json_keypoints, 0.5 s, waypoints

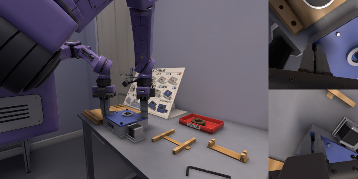R 459 -83 67, 0 0 -100, -78 -62 0, 9. L 344 56 69, 0 0 -100, 71 -71 0, 8. Base. Camera 86 -498 253, 61 78 -14, 79 -62 -2
{"right": {"points": [459.8, -83.7, 187.5, 470.7, -74.5, 67.5, 448.2, -92.3, 67.5]}, "left": {"points": [343.7, 56.2, 188.6, 353.8, 46.4, 68.6, 334.2, 66.1, 68.6]}, "base": [0.0, 0.0, 0.000]}

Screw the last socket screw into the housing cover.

{"right": {"points": [460.0, -84.3, 187.3, 468.3, -90.0, 67.3, 451.9, -78.5, 67.3]}, "left": {"points": [343.6, 56.5, 187.5, 339.2, 47.6, 67.5, 348.8, 65.1, 67.6]}}
